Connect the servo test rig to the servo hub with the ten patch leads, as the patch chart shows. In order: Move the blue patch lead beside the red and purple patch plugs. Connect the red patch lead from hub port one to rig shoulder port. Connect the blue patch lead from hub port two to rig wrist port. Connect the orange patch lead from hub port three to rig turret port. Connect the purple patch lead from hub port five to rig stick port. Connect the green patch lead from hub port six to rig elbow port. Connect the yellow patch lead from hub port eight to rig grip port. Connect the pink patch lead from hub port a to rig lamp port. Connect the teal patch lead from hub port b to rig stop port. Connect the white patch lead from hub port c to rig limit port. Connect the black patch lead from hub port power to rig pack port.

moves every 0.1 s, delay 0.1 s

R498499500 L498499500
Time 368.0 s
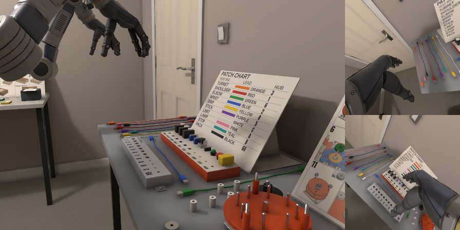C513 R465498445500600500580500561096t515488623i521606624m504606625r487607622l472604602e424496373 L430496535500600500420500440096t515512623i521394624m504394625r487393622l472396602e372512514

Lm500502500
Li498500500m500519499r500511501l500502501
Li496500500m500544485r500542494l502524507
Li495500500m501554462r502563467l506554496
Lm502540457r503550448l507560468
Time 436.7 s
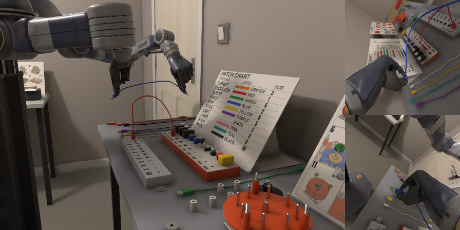C513 R449531493502600502466499594001t515536624i516560625m507545563r490543556l478542551e468485393 L511531514521598508464499593002t515465624i516442625m507455563r490457556l478458551e440503588

R507493475505499485500e481492468 L504493459493501516500e534492471
R506499476505499486500 L505500456494500516500e533497467
R505504476505500486500t502511496i502490496 L505504455494499517500e531500464
R505506476505500486500t501506498i501494498 L505505454494500517500e528503461
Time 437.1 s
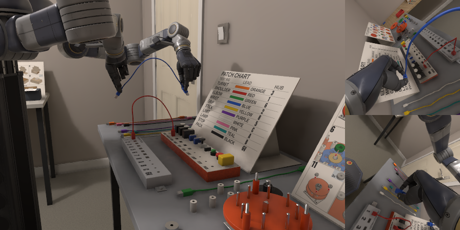C513 R453529482525596510465500594001t515536624i516560625m507545563r490543556l478542551e460482379 L513529495495600498465500594002t515465624i516442625m507455563r490457556l478458551e455498576

R505507476505500486500t501505499i501495499m499500501 L504506454494500516500e525505459
R504508478505500486500r500499501l501499501 L503510457494500515500e520507461
R504509480505500486500m500500502 L502514462494500514500e515510464
R505511484504500488500 L499521470494500513500e511513469
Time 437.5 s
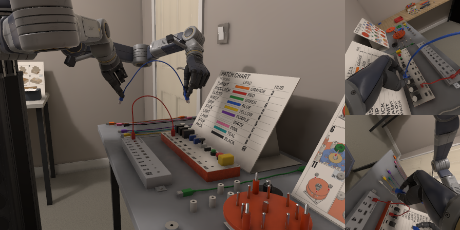C513 R456532472545588517465500594002t516536624i516561626m506545563r490543557l478542552e447486364 L514532475470595490465499594002t515465624i516442625m507455563r490457556l478458551e466500559

R506514489504500489500 L496527476495499512500
R507518493503500490500 L494533482495499511500
R506520495503500492500 L493535486496500510500
R506521496503500492500 L494534490497500508500
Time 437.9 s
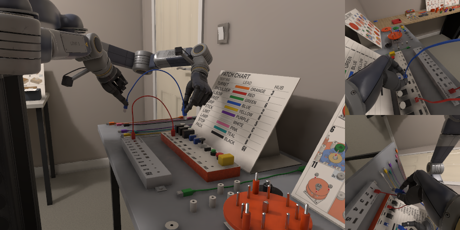C513 R460538467558578522465500594002t516535624i516561626m507545565r490542557l479541552e435495356 L512545464453586482465500594002t515465624i516442625m507455563r490457556l478458551e468507547

R506521496503500492500 L494530493497500506500
R505518497502500492500 L495524496
R504515498502500493500 L497518499
R503511499501500496500 L498512500500500500500
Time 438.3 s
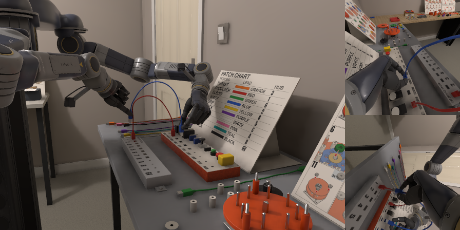C513 R464547466567569525465500594002t516535624i516561626m507545565r490542557l479541552e426506354 L510557461446582480465500594002t515465624i516442625m507455563r490457556l478458551e467515542

R501507499501500498500 L499507500
R500503500 L499503501
L499500501
hold
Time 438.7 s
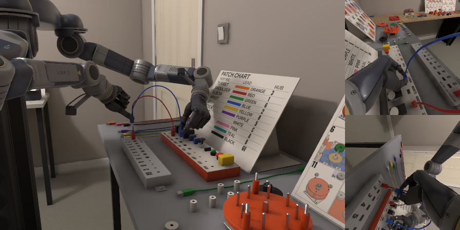C513 R465549465569567526465500594002t516535624i516561626m507545565r490542557l479541552e422509353 L509560461446582480465500594002t515465624i516442625m507455563r490457556l478458551e467517541

Rt500507498i501493498r500500501
hold
hold
R499499502 L499499501
L499499502
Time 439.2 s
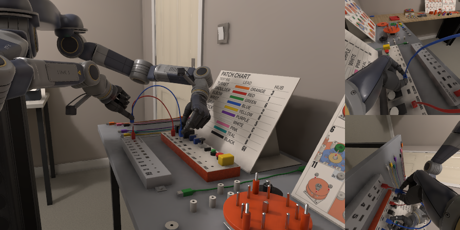C513 R464549465569567526465500594002t515536624i516561626m507545565r490542558l479541552e422509353 L510560461446582480465500594002t515465624i516442625m507455563r490457556l478458551e467517541

hold
R499500501
hold
hold
hold
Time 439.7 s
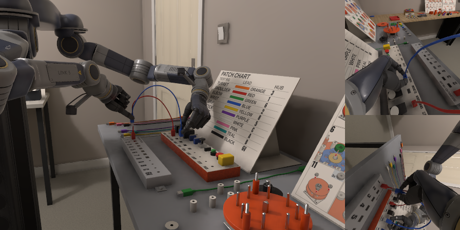C513 R465549466569567526465500594002t515536624i516561626m507545565r490542558l479541552e423510354 L510560462446582480465500594002t515465624i516442625m507455563r490457556l478458551e467517541

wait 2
L498501500499500499500e500499501
L498502499497500499500e499501502
L498503500
L498504501
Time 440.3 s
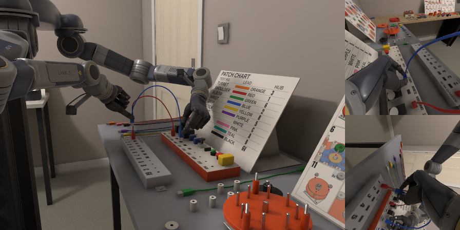C513 R465549466569567526465500594002t515536624i516561626m507545565r490542558l479541552e423510354 L509561461447582478465503594002t515465624i516442625m507455563r490457556l478458551e467517542

R499499501 L499504500
L499505500
hold
hold
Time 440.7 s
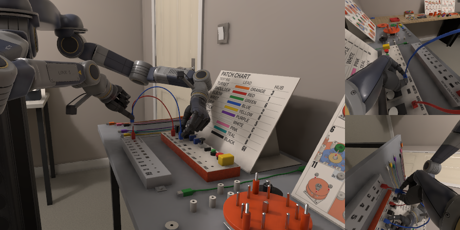C513 R465549466569567526465500594002t515536624i516561626m507545565r490542558l479541552e423510354 L509563461447582478465503594002t516465624i516442625m507455563r490457556l478458551e466518541

hold
L498502501t502478492i504521492m500500501
L498503501t503469486i506530486
L498505501501500497500t503468485i505530484
L497506500502500494500i503531484
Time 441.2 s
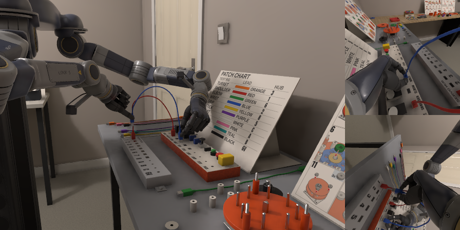C513 R465549466569567526465500594002t515536624i516561626m507545565r490542558l479541552e423510354 L509563461447582478465503594001t516465624i519442625m507455563r490457556l478458551e466519541

L496506501504500490500m500500499
L496508501505500487500i506530484
L497511501504500491500
L498514502
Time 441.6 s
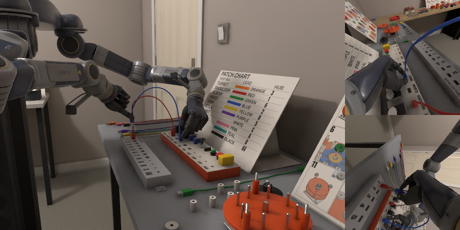C513 R464549466569567526465500594002t515536624i516561626m507545565r490542558l479541552e423510354 L509564461459589481465504594001t516464624i516442625m507455563r490457556l478458551e465519546

L498514503
hold
hold
R500500500500500499500t501508498i501492498 L498509501t502476490i504524489
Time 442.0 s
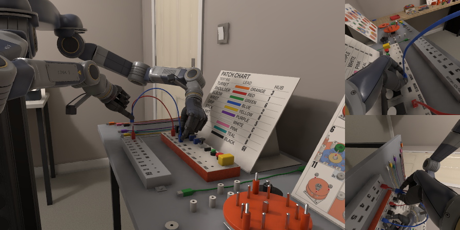C513 R464549466569567526465500594002t515536624i516561626m507545565r490542558l479541552e423510354 L509565461461590482465504594001t516464624i516442625m507455562r490457556l478458551e464520546

R500501500t501509497i501491497r500500499 L498507500t500492497i501509497
R501501499t501510497m500500499r500501498l500500499 L499504500t500501500i500499500
R502502498500500499500i501490497 L499500499t500502500i500498500
R501503497m500500498l500501499 L499498498t500502500i500497500
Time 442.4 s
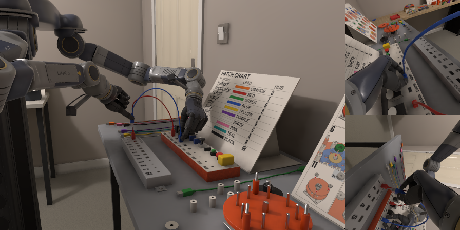C513 R465550466570567526465500594001t515536624i516560625m507545564r490542557l479541552e422510354 L509566461461590482465503594003t516466624i516441625m507455562r490457556l478458551e464520546

R500503498501500499500 L499496499t499503500i499496500
R500502498501500498500 L501494500t499503500i499495500m500501505r500502503l501502503
R501502498 L503491502t499503500m500501504r500502506l500501503
R501503498500500499500 L506485504500500502500m499501508r500502506l500501504e506487497
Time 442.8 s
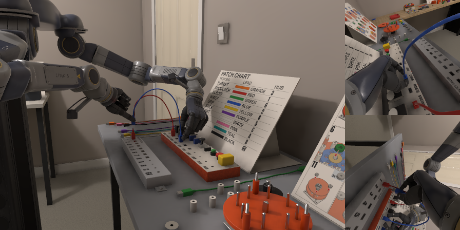C513 R466551464571565527465500594001t515536624i516560626m507545563r490543556l478542551e420509353 L510564461461591483465503594009t516470624i516437625m507456564r490458557l478459552e465519546

R501503498500500499500 L510480505499500504500r500500502l500501502
R501504498500500499500 L511476507498500507500m500499504r500500502l500500502
R501504498500500499500 L509475509498500510500m500500502r500500502l500500502
R501507499 L504477515498500509500m500500502
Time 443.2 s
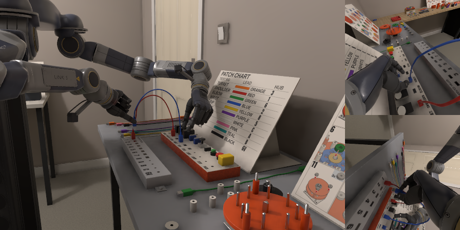C513 R467552463572564527465500594001t515536624i516560626m507545563r490543556l478542551e419509352 L514556463456588482465502594012t515472624i516435625m506457571r490459562l478460556e468513543

R500510499500500499500 L498482522499500507500t500499500m500500502r500500502l500500502
R499513500 L492488529m500500502r500500502
R499515501 L488492532l501500501
R499511502 L489495526500500501500e492501523
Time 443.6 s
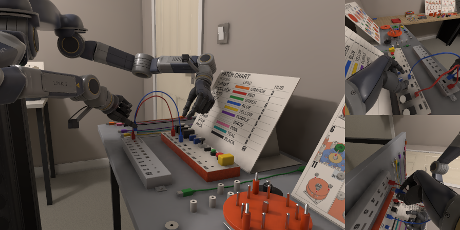C513 R467557462573563527465500594001t515536624i516560626m507545563r490543556l478542551e417511352 L513548471447582480465500594011t515472624i516435625m506457573r490459565l478460558e468511546

R499507501 L493497517l501501501
L497498508
L498499502
R499500500
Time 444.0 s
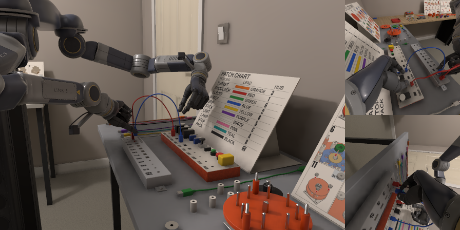C513 R467560463573563527465500594001t515536624i516560626m507545563r490543556l478542551e417513353 L510547479446582480465500594011t515471624i516435625m506457574r490459566l479461559e465512554

hold
hold
L499500500
hold
hold
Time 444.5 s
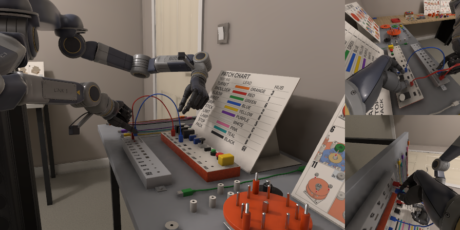C513 R467560463573563527465500594001t515536624i516560626m507545563r490543556l478542551e417513353 L510547479446582480465499594011t515471624i516435625m506457574r490459566l479461559e465512554

hold
R498501499
R497502498
R498503499
R499503500
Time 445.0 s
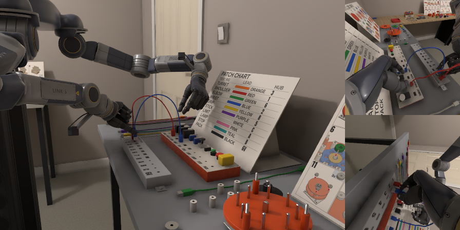C513 R467561462573563527465500594001t515536624i516560626m507545563r490543556l478542551e416513353 L510547479446582480465499594011t515471624i516435625m506457574r490459566l479461559e465512554

R499504500
R499505500
R499504500
Rt501511497i502490497
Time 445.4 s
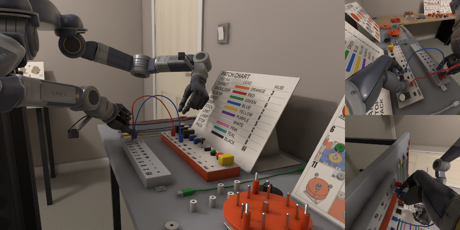C513 R467563462573562528465500594001t515536624i516560625m507545563r490543556l478542551e415513353 L510547479446582480465499594011t515471624i516435625m506457574r490459566l479461559e465512554

Rt501513496i502488496
Rt502515495i503486495
Rt503517494i503484494
Rt503519493i503482493
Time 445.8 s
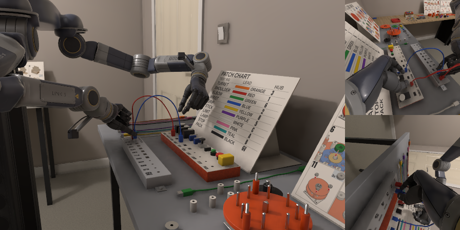C513 R467563462573562528465500594001t515536624i516560625m507545563r490543556l478542551e415513353 L510547479446582480465499594011t515471624i516435625m506457574r490459566l479461559e465512554

Rt503524490i504478491
R500503499t504528487i505473488
R501506498t504529487i504472487
R501508497i501472486
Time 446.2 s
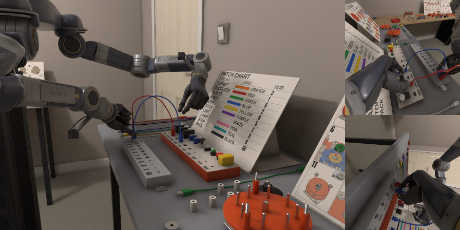C513 R467563462573562528465499594000t515537624i518560626m507545563r490543556l478542551e415513353 L510547479446582480465499594011t515471624i516435625m506457574r490459566l479461559e465512554

R501509498
R501507498
hold
hold
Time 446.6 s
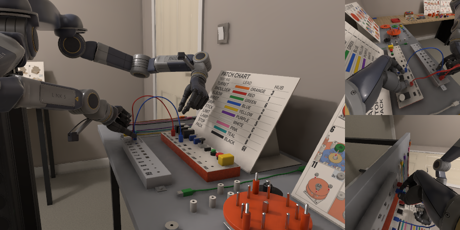C513 R467564462573562528464499593000t514537624i516560625m507545562r490543556l478542551e415513352 L510547479446582480465499594011t515471624i516435625m506457574r490459566l479461559e465512554

hold
R503506499
R504507499
R504509498
R504511498t506529487
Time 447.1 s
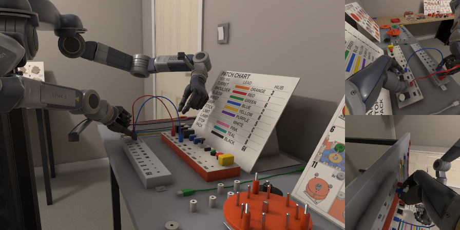C513 R467564462573562528464499593000t514537624i516560625m507545562r490543556l478542551e416513353 L510547479446582480465499594011t515471624i516435625m506457574r490459566l479461559e465512554

R503513497
R503513497t504528487
R504511496
R504511497
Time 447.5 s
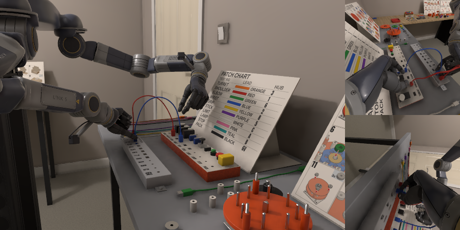C513 R467566462573562529464499593000t513538624i516560625m507545562r490543556l478542551e416513353 L510547479446582480465499594011t515471624i516435625m506457574r490459566l479461559e465512554

R504510497
hold
R504509498t505521492i504477491
R502505500t501507498i501492498
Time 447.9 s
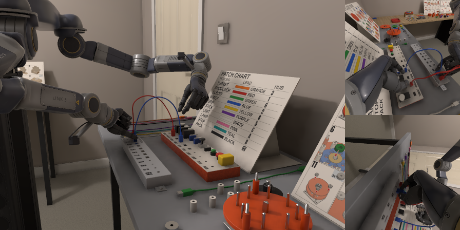C513 R467566461573562529464498593000t512538623i515561625m507545562r490543556l478542551e416513353 L510547479446582480465499594011t515471624i516435625m506457574r490459566l479461559e465512553

R500501501t500499500i500501500
R498498502t500498500i500502500
R495497503t500497500i500503500
R493497503500500500500
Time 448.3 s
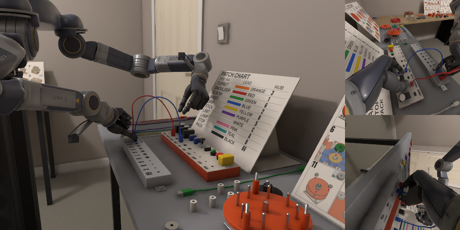C513 R467566462573563527465500594003t512535624i516561625m507545562r490543556l478542551e415514353 L511547479446582480465499594011t515471624i516435625m506457574r490459566l479461559e465512554

R492497501i499504500
R494497501i499505500
hold
Rt501501499i500504501
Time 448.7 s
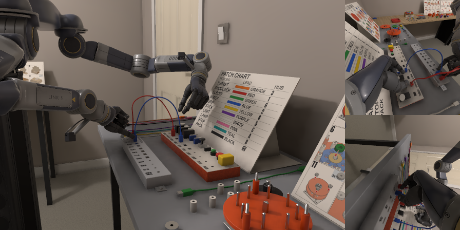C513 R464565462573563527465500594006t512533624i515563625m507545562r490543556l478542551e413515353 L510547479446582480465499594011t515471624i516435625m506457574r490459566l479461559e465512554

hold
Ri499504501 L499500501
R498498501499500501500 L497499506500500498500
R497494500499500503500 L495499512501500495500
R494488500498500506500 L493499520503500492500
